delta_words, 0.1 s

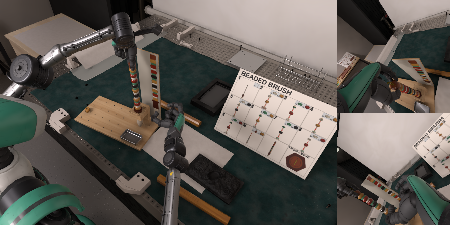R -32 631 632, -66 0 75, 75 0 66, 28, tips 16 17 107, 16 77 108, 6 44 74, -10 40 66, -22 39 60. L -138 532 761, 0 100 0, 21 0 -98, 23, tips 15 -27 124, 24 -64 126, 6 -64 125, -10 -41 66, -22 -39 59. Base. Camera 1706, 0 72 70, 100 1 0

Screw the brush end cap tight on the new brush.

R right 0t500500500i500500500m500500499r500500500l500500500 L right 0 tipaway 0 close 16t500498500i500502500m500504500r500500500l501500500 B500500500
